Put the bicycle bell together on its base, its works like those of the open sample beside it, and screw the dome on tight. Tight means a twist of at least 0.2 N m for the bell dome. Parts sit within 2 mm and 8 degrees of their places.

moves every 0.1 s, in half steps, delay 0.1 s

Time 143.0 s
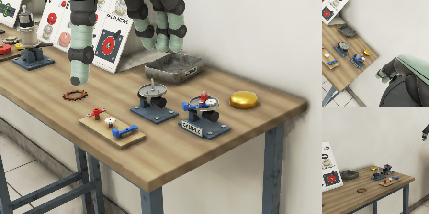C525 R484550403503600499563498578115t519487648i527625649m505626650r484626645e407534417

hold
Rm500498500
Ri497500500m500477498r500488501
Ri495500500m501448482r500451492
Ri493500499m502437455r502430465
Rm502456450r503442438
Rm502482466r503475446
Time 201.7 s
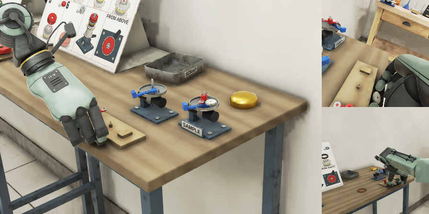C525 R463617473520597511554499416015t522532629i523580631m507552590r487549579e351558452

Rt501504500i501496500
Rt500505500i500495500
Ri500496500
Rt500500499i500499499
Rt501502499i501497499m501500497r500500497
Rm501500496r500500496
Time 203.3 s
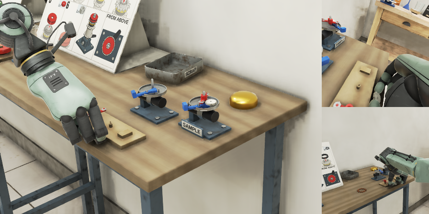C525 R463617473520597511554499416006t522538628i524573630m508553582r487550573e351558452

R500494500r500499502
R500494500m500500502r500499502
Rm500500502
Rr500500502
Rt499500500
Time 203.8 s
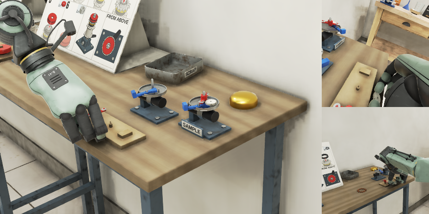C525 R463616473520597511554499416006t522538628i524574630m508553586r487549576e351558452

Rm500500501
R500498500499498501500
R501494501496494504500
R506488500490492507500t501500500m500500501
R508484500486488511500
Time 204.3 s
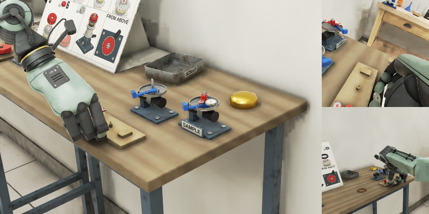C525 R463615473518598509556498417007t521537629i524573630m508553587r487549578e352558452

R514484500484482512500r500500501
R520482501481480515500
R523484501480480516500
R525486501480480516500
R527490499480480516500
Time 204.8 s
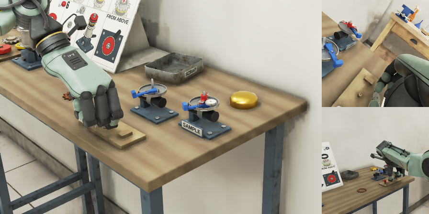C525 R467611473504600494570493429007t522537629i524573630m508553588r487549579e360557455

R527490499480480516500
R525492501480480516500
R527494502480480514500
R525496501481480512500
R523496501483482514500
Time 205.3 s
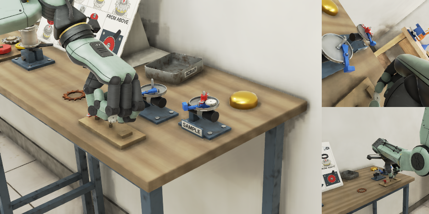C525 R474609472492596474584492446007t522537629i524573630m508553588r487549579e371556460

R520496501486486511500
R514498500490490507500
R507500499496494504500
R503500500499496501500
hold
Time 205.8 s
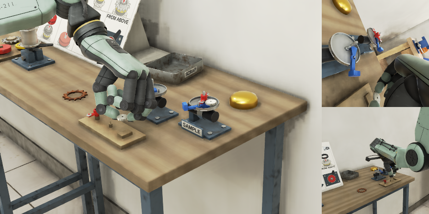C525 R478609472488592463590494456007t522537629i524573630m508553588r487549579e377554463

R500500500
hold
R500498500500498500500
R501494501500494500500
R504492502500488500500
R506490503500484500500
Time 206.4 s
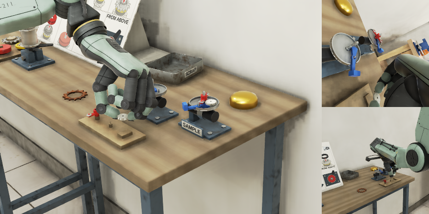C525 R478608472489592463591494459007t522537629i524573630m508553588r487549579e376554463

R507486507500478500500
R510484507500474500500
R512482510500470500500
R517482515500466500500
R518484516501464499500
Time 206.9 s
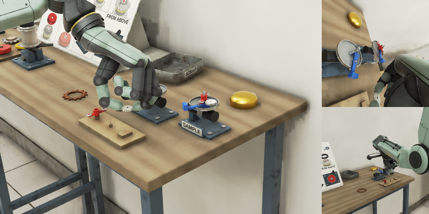C525 R481604474497592461598494480007t522537629i524573630m508553588r487549579e373555461

R519484515501462499500
R518484516500462500500
R519486518500464500500
R519488520501464499500
R521490522501464499500
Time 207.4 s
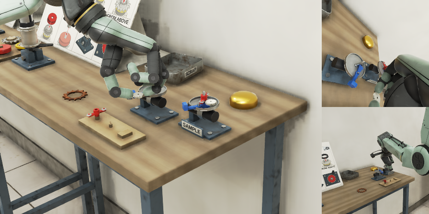C525 R486600478511592462599495516007t522537629i524573630m508553588r487549579e372556459

R519492520501464499500
R519492520501462501500
R518494522501462501500
R519498523501464499500
R516500523501464499500
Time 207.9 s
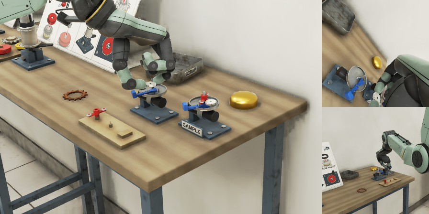C525 R491598484524592469586495550007t522537629i524573630m508553588r487549579e375555458

R515502525500464500500
R513506523500466500500
R508510520501468501500
R505510517503476500500
R501512513
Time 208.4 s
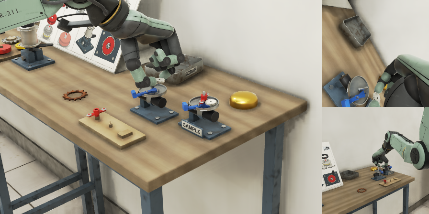C525 R495599490533592478565495576007t522537629i524573630m508553588r487549579e381554458

R498510510
R496508507
R497506503
hold
hold
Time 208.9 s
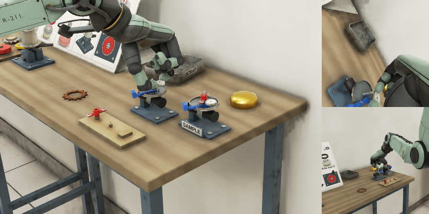C525 R495601493534592481562494579007t522537629i524573630m508553588r487549579e381554458

hold
R497500503
R497502503
R496504501
R497506500
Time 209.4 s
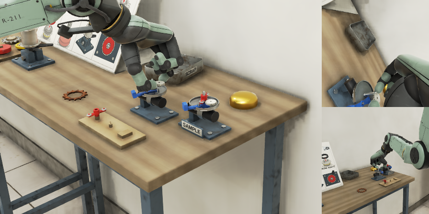C525 R495602493534592481562494578007t522537629i524573630m508553588r487549579e381554458

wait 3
R500500500
hold
R500502500
R500504500
R500504500
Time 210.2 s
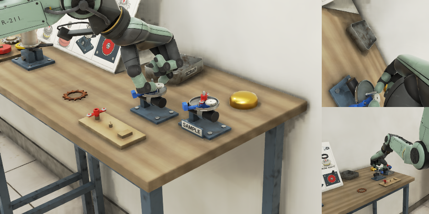C525 R495603493534592481562494578007t522537629i524573630m508553588r487549579e380554458

hold
R500502500
hold
hold
Ri500500499
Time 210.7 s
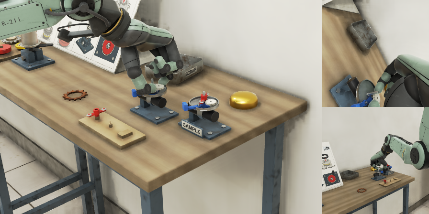C525 R495603493534592481562494578007t522537629i524573630m508553588r487549579e380554458

Ri500500499
R497500500i500501500
Rt500499500
Rt500498500i500501501
Ri500502500
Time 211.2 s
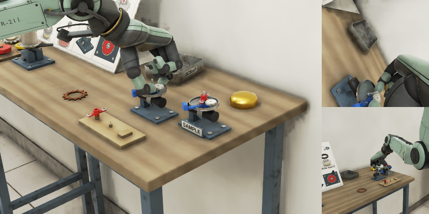C525 R494603493534592481562494578008t522536629i524574630m508553588r487549579e380554458

Rt500498500i499503500
Rt500497500i499504500m500500501
Rt500497500
R500498500i500502500r500500501
Rt500500501
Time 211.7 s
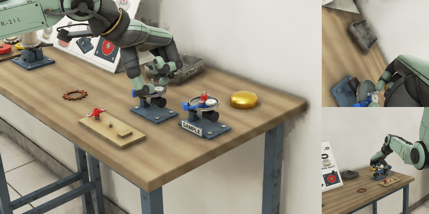C525 R494603493534592481562494578014t522533629i523579631m508553589r487549579e380554458

Rt500501500m500500501
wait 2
R500498500
R500494500
R500490500
R500488500
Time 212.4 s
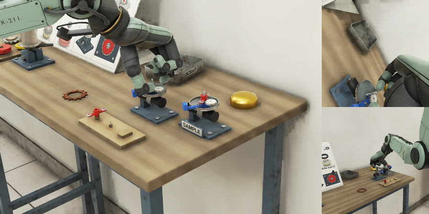C525 R494602493534592481562494579014t522533629i523579631m508553590r487549579e380554458

R499486499
R499484499
R499482499501506501500
R497478497503514500500
R495476494506522500500
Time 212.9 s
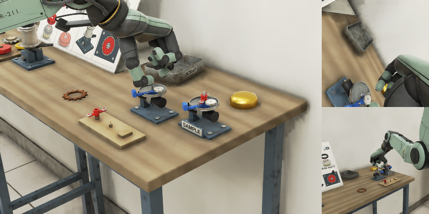C525 R494598493533592480564493576014t522533629i523579631m508553590r487549579e380554458

R489476494507530502500
R485478492506534500500
R480482491507536499500
R478486491508538500500
R475490491508538500500
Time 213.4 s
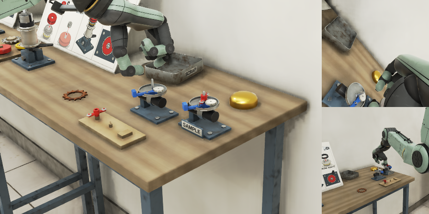C525 R490592491526594478584489552014t522533629i523579631m508553590r487549579e374555458

R471496492508536500500
R471500492507536502500
R471504492506536500500
R470508495507536499500
R472510496508536500500
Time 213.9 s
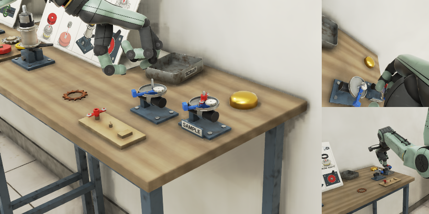C525 R482592489518596478597486518014t522533629i523579631m508553590r487549579e367556458

R473512495507536502500
R473514495507536502500
R473516495508536500500
R475516496508536500500
R476516498507536502500
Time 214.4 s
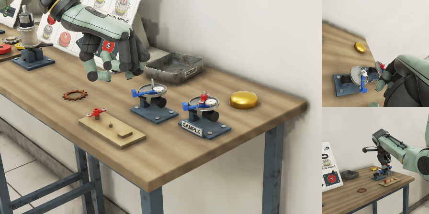C525 R475595488511598481597486482014t522533629i523579631m508553590r487549579e363557458

R476518501507536502500
R477520499508538500500
R479522498508538500500
R479522498507536502500
R480524499507536502500
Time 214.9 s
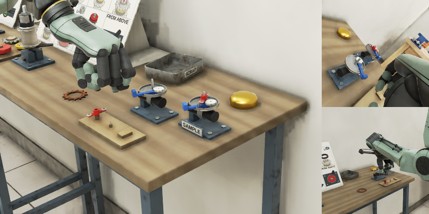C525 R468601488505599487585489448014t522533629i523579631m508553590r487549579e364557459

R483524499508536500500
R486524500508534500500
R486524500507532502500
R489522500506524503500
R493520501504516502500
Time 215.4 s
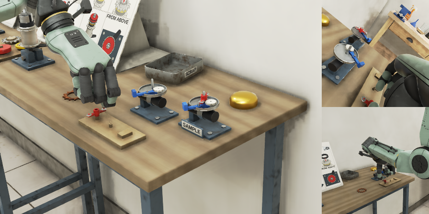C525 R464607488501600493563494423014t522533629i523579631m508553590r487549579e367556462

R496518498
R497516500
R497514500
R499512501500500500500
R500510500
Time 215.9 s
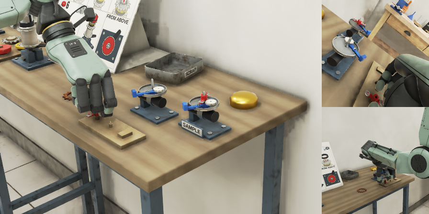C525 R463612488500600494559495420014t522533629i523579631m508553590r487549579e368556462

R500506500
hold
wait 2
Rt500503500i500497500
R500502500t500501500i500499500
Rt500503499i500497499m500500497r500500498
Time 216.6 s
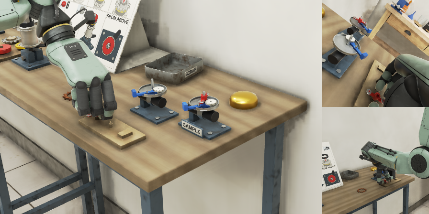C525 R463613488500600494559495420013t522534629i523579631m508553590r487549579e368556462

Rt500501500i500498500m499500500r500500501
Rt500499500i500499500m500500501r500500501
Rt500501499i500497499m500500499r500500499
Rt500502500i500498500m500500501r500499500
Rt500501500i500499500m500500501r500499500
Rt500503499i500497499m500500498r500500498
Rt500501500i500500501m500500501r500501500
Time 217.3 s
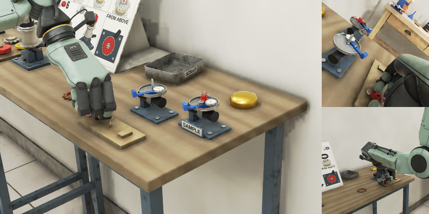C525 R463614488500600494559495420006t522538628i524574630m508552588r487548578e368556462

Ri500499500m499500500
Rt500499501i500500501m500500502r500500502
Rt500503501i500497500
Rt500504500
Rt500502499i500498499m500500499r500500499
Rt500499500i500499500m500501500r499500500
Rr500500501
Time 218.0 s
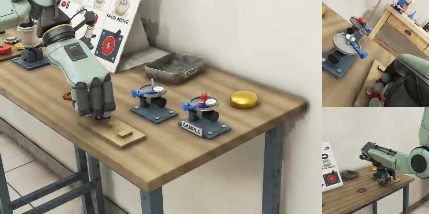C525 R463614488500600494559495420002t522541628i524572630m508552589r487548579e368556462

Rt500502499i500497499m500500499r500500499
Rt501504499i501496499m500500496r501500496
Rt500500501i500500501m500500501r501500500
Rt500501500i500499500m500500501r500500501
Rt500503499i500497498m500500498r500501498
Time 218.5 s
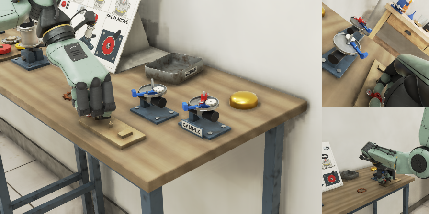C525 R463614488500600494559495420002t522541629i524570631m508553588r487548578e368556462

Rt500502499i500498498r500500496
Rt500502499i500498499m500500496
Rm500500496r500500497
R500498500
Rr499501498
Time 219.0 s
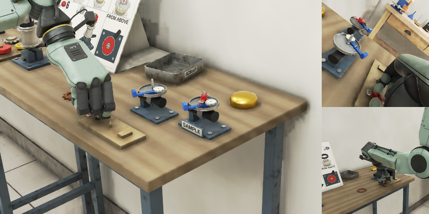C525 R463614488500600494559495420001t522542628i524570630m508553583r487549574e368556462

R500494500t500501500
R500492500m500500501r500500501
R500490500
R500490500i500499500
R500490500t500501500m500500502r500500501
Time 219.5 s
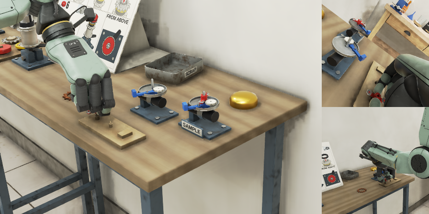C525 R463612488501600495559495419001t522541628i524570630m508553583r487549574e368556462

R500490500r500500502
R500492500m500500502
R500496500m500500502r500500502
Ri500499500
Rm500500502
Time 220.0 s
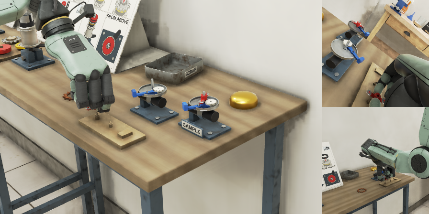C525 R463610488500600494559495420001t522541629i524570631m508553586r487549576e368556462

Rr500499501
R500496500t501500500i500499499
R503490500r500500501
R504484502500498500500
R507478502500492500500t500501500m500500501
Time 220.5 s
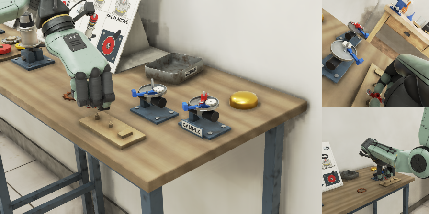C525 R463608488500600495559495420001t523541629i524570631m508552587r487549578e368556462

R513472505500488500500
R520468506500484500500
R527468508500482500500
R528470509500482500500
R532472511500482500500
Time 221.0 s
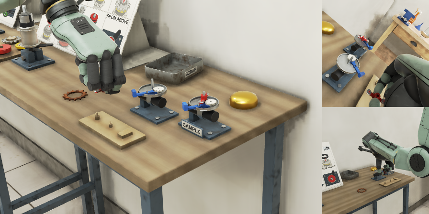C525 R468600489501600495570495429001t523541629i524570631m508552588r487549578e369556463

R536476510500480500500
R536480510500480500500
R538484511501482499500
R539488510501482499500
R541492511500480500500
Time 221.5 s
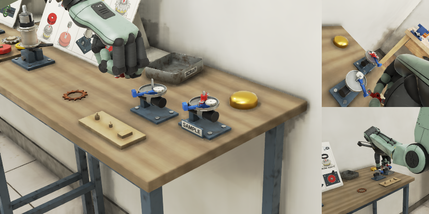C525 R479594492502600495582496443001t523541629i524570631m508552588r487549578e375555465

R542496510499482499500
R542500510500484497500
R535506508501490499500
R527510508501496499500
R520514506
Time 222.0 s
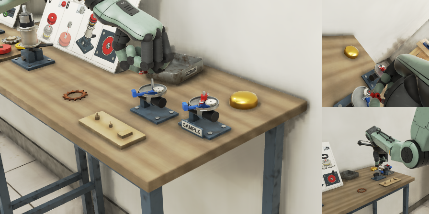C525 R489595495502600495589496455001t523541629i524570631m508552588r487549578e382552466

R513512505
R507508502
R501504499500500500500
hold
hold
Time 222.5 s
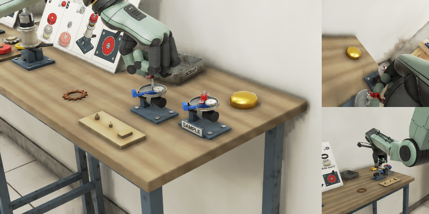C525 R492597496503600495589495455001t523541629i524570631m508552588r487549578e384552467

hold
R499502501
R499504501
R500504500
R500504500
R500506500
R500508500
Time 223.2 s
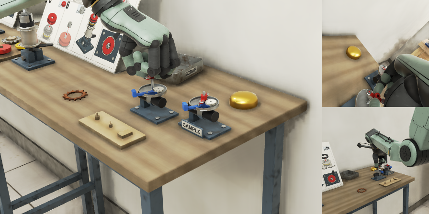C525 R492598496503600495589495455001t523541629i524570631m508552588r487549578e384552467

R500508500500498500500
R500508500
R500508500500496500500
R500508500500496500500
R500510500500496500500
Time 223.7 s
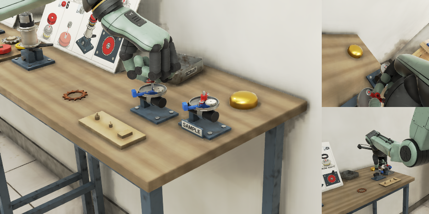C525 R492600496503600495590495457001t523541629i524570631m508552588r487549578e384552467

R500508500500496500500
R499506501
R499504501500498500500
hold
hold
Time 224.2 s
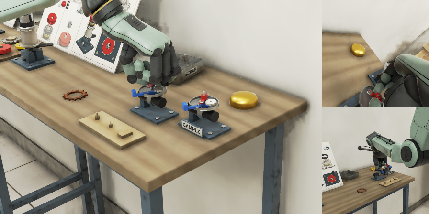C525 R492602496503600495591495459001t523541629i524570631m508552588r487549578e383552467

R500500500
hold
Ri500499500
Ri500499500
Rt500499500i500501500
hold
Rt500498500i500501500
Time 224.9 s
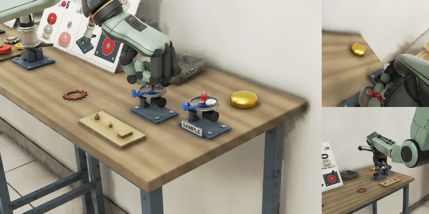C525 R492602496503600495591495459002t523541629i524571631m508552588r487549578e383552466

Ri500502500
Rt500498500i500503500
hold
Rm500500501r500500501
hold
Rt500499500r500500501
Rt500496500i499504500r500500501
